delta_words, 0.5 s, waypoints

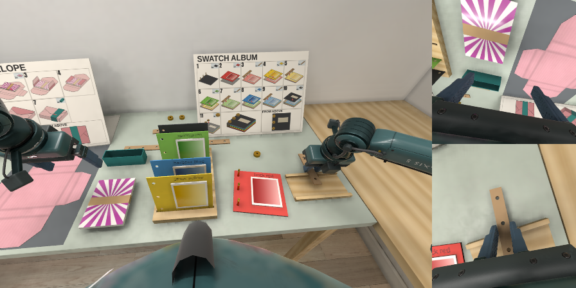R 308 464 354, 3 95 30, 100 -2 -3, 23. L -361 359 286, -2 95 31, -100 0 -8, 110. Base. Head -5 45. Camera 490, 0 71 71, 100 0 0

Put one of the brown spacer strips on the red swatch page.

R left 10 up 20 away 1 tipaway 0 close 23 L left 1 tipaway 0 B499500500 E500500
